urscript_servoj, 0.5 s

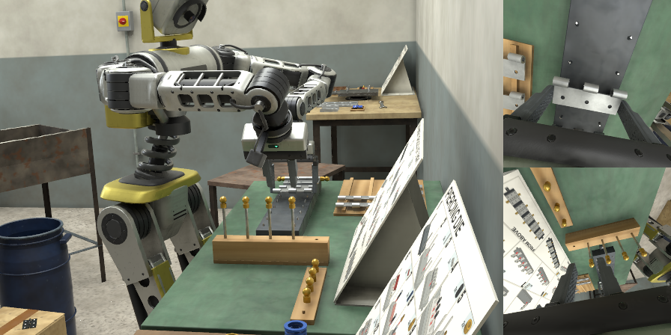R joints 94 50 -95 53 124 -98 -103, 511 -342 205, -16 50 -85, -96 -29 0, 33. L joints 74 41 -96 126 -109 84 13, 316 119 59, 0 0 -100, -96 -29 0, 100. Torso joints 437. Base. Camera 1067 -1470 511, -47 86 -22, 88 47 -5
servoj([1.6350, 0.8813, -1.6535, 0.9241, 2.1645, -1.7042, -1.7898]) # right
rq_move(180) # right
servoj([1.2994, 0.7167, -1.6747, 2.1920, -1.9042, 1.4642, 0.2283]) # left
rq_move(24) # left
set_torso([0.437])
set_base([0.000, 0.000, 0.0000])

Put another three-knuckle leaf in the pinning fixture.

servoj([1.2900, 0.7197, -1.6809, 2.1863, -1.9168, 1.4543, 0.2218]) # left
rq_move(44) # left
set_base([0.000, 0.000, 0.0002])
